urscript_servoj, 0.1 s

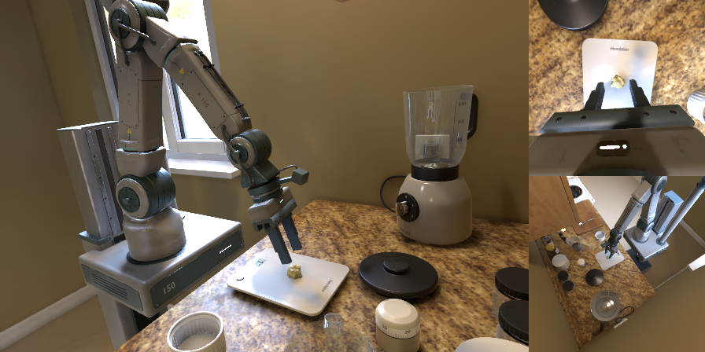R joints -12 8 -5 137 3 18 -3, 443 51 78, 29 4 -95, 14 -99 0, 46. Torso joints 549. Camera 769 -437 406, -58 77 -27, 81 57 -12
servoj([-0.2064, 0.1389, -0.0802, 2.3961, 0.0448, 0.3059, -0.0508])
rq_move(149)
set_torso([0.549])

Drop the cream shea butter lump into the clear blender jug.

servoj([-0.1907, 0.1852, -0.0683, 2.4099, 0.0644, 0.2472, -0.0737])
rq_move(152)
